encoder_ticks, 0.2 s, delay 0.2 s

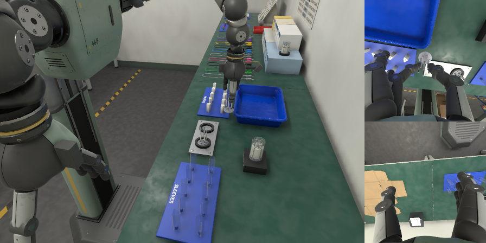R joints 20 118 -17 120 -81 25 23, 334 -512 269, 0 0 -100, 0 100 0, 126, tips 0 -75 145, 23 74 147, 0 74 147, -23 74 147. L joints 106 24 -115 96 -70 12 -103, 543 123 127, 0 1 -100, 10 -100 -1, 9, tips 0 13 144, 23 -79 144, 0 -14 146, -23 -77 145. Torso joints 730. Base. Camera 560 -671 568, -21 79 -58, 97 24 -3
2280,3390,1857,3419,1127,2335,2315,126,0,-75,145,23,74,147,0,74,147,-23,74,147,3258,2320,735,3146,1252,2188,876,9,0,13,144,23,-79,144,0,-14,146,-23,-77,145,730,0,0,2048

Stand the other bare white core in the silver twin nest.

2279,3390,1858,3419,1127,2335,2316,126,0,-75,145,23,74,147,0,74,147,-23,74,147,3238,2281,768,3246,1250,2146,977,0,0,6,142,23,-78,145,0,-4,143,-23,-77,145,730,0,0,2048
